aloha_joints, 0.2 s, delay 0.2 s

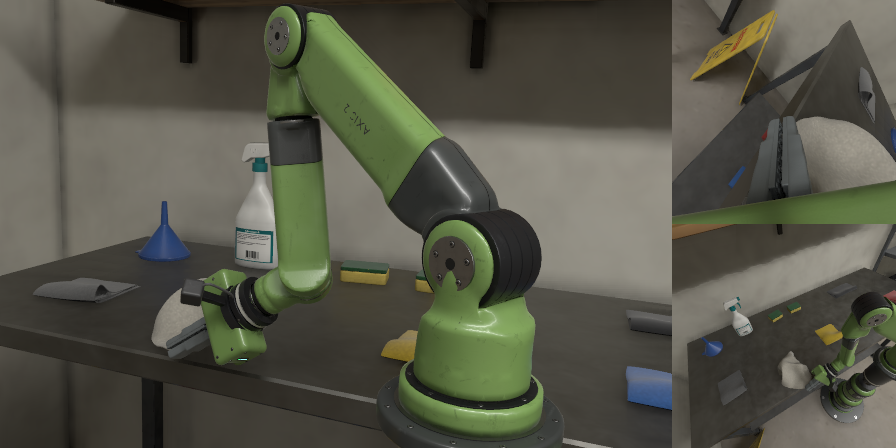R joints -63 48 142 134 76 -94, 113 408 16, 1 82 -57, 39 52 76, 2. Camera -559 -68 344, 92 34 -18, 35 -93 4
[-1.093, 0.836, 2.486, 2.347, 1.331, -1.642, 0.02]

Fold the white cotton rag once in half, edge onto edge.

[-1.045, 0.511, 2.509, 2.217, 1.008, -1.045, 0.00]
